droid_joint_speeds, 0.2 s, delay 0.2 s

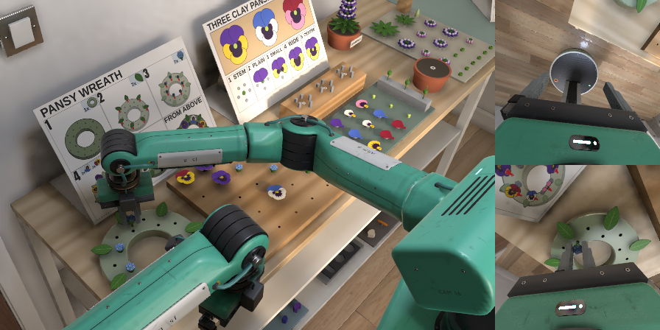R joints 74 21 -74 68 -108 94 -92, 721 -128 69, 0 0 -100, -68 -73 0, 17. L joints 93 21 -78 128 -80 99 -72, 359 22 232, -1 0 -100, 0 -100 0, 110. Torso joints 580. Base. Camera 144 382 1019, 34 -60 -72, -85 -53 4

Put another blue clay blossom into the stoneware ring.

[-0.01, -0.01, 0.00, -0.01, 0.00, -0.01, 0.01, 1.00, 0.00, 0.00, 0.00, 0.00, 0.00, 0.00, 0.00, 0.00, 0.000, 0.000, 0.000, 0.00]
